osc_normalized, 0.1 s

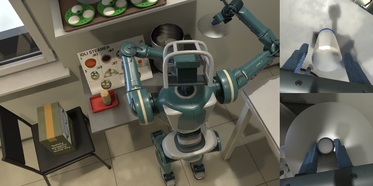R 465 -326 337, 47 18 -86, 37 -93 0, 31. L 277 -60 100, 0 0 -100, -31 95 0, 70. Base. Camera -614 245 1491, 53 -3 -84, -22 -97 -11

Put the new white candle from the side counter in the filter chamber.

[0.000, 0.000, 0.000, 0.000, 0.000, 0.000, 1.00, -0.001, -0.001, -0.041, 0.000, 0.000, 0.000, -0.27, 0.000, 0.000, 0.000]
